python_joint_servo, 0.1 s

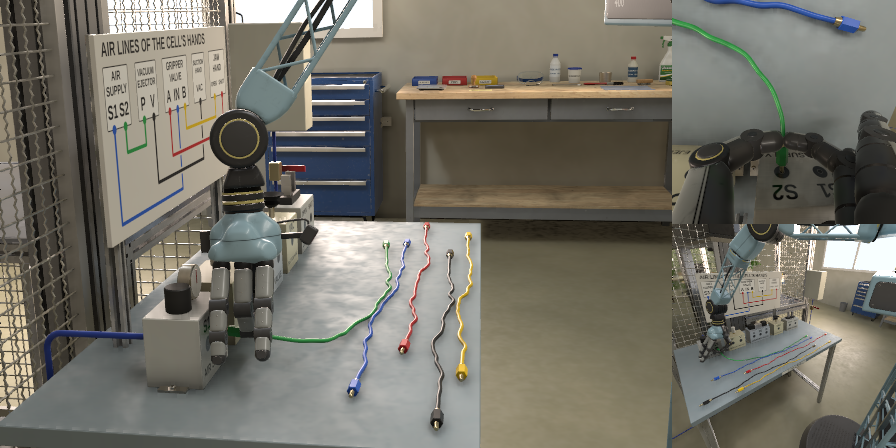R joints -14 82 -1 61 17 37 -77, 841 231 49, -2 15 -99, 21 97 14, 0, tips 0 -13 158, 30 106 171, 0 9 161, -30 97 176. Torso joints 863. Base. Camera 874 1392 493, -13 -96 -24, -99 14 -2
arm.servo_j([-0.245, 1.435, -0.019, 1.070, 0.290, 0.643, -1.351])
arm.gripper.move(0.000)
arm.move_thumb(0.000, -0.013, 0.158)
arm.move_index(0.030, 0.106, 0.171)
arm.move_middle(0.000, 0.009, 0.161)
arm.move_ring(-0.030, 0.097, 0.176)
torso.move(0.863)
base.move(0.000, 0.000, 0.000)

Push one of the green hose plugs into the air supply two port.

arm.servo_j([-0.260, 1.410, -0.031, 1.109, 0.290, 0.589, -1.338])
arm.move_thumb(0.000, 0.006, 0.145)
arm.move_index(0.030, 0.108, 0.170)
arm.move_middle(0.000, -0.022, 0.136)
